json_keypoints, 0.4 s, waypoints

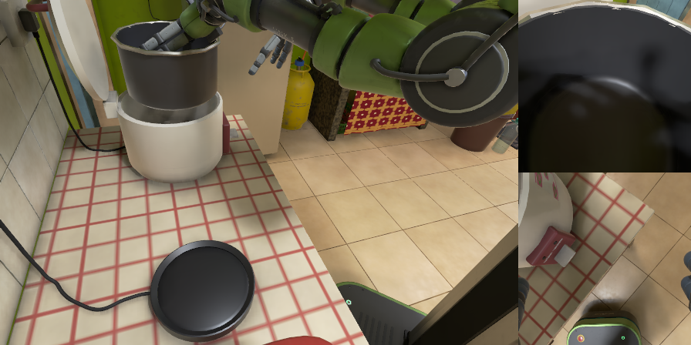R 609 -198 227, 38 11 -92, -2 -99 -13, 126, tips 0 -75 146, 12 74 147, -12 74 147. L 742 27 296, 77 6 -63, 7 -100 0, 126, tips 0 88 138, 12 -84 143, -12 -84 143. Camera 296 524 507, 30 -71 -64, -89 -44 8
{"right": {"points": [562.8, -212.0, 337.1, 610.3, -125.8, 236.8, 607.6, -270.6, 217.6], "thumb": [0.0, -74.8, 145.6], "index": [11.5, 73.6, 146.7], "middle": [-11.5, 73.6, 146.7]}, "left": {"points": [649.5, 20.4, 371.3, 747.7, -45.5, 295.5, 736.8, 100.2, 295.6], "thumb": [0.0, 88.2, 138.4], "index": [11.5, -84.3, 143.0], "middle": [-11.5, -84.2, 142.9]}}

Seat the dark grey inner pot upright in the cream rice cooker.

{"right": {"points": [561.9, -211.4, 337.3, 609.5, -125.2, 237.0, 606.9, -270.0, 217.8]}, "left": {"points": [666.3, 15.1, 362.1, 764.4, -51.0, 286.4, 753.8, 94.7, 286.4], "thumb": [0.0, 123.7, 97.9], "index": [11.5, -110.6, 115.1], "middle": [-11.5, -113.1, 112.2]}}
